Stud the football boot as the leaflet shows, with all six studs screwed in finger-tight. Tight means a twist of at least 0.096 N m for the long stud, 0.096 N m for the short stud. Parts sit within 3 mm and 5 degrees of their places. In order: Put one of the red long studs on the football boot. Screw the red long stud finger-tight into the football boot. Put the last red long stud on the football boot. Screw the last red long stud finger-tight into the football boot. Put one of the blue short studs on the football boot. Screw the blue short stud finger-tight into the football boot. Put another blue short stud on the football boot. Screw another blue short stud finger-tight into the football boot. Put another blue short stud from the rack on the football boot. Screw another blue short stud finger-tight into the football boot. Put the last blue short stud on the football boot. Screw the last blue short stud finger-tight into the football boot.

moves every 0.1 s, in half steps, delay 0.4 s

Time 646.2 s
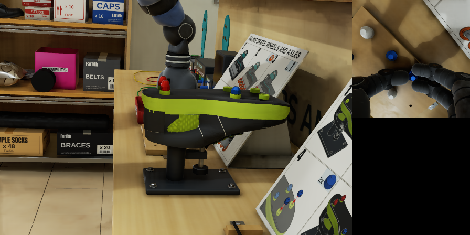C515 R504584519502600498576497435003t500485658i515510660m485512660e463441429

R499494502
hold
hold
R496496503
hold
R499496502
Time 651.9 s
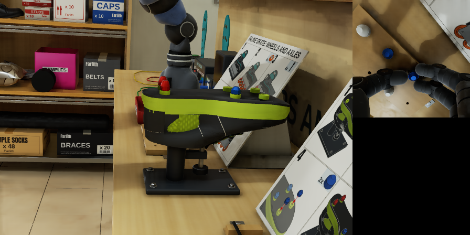C515 R505583517502600498576497435010t500483658i515516660m485515660e463441427

hold
R497502501
R496504503
R496504503
hold
hold
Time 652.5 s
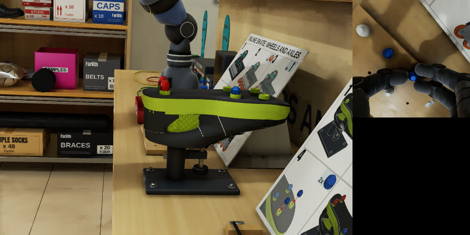C515 R505583517502600498576497435010t500483658i515515660m485515660e463441427

hold
R496498503
hold
hold
hold
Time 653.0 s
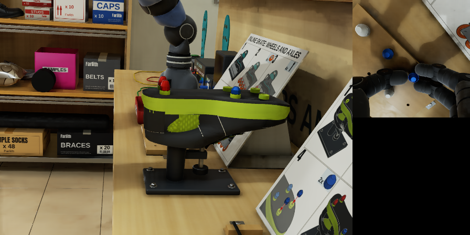C515 R505584518502600498576497435010t500483658i515515660m485515660e463441428

hold
R500496500
hold
hold
R498498499
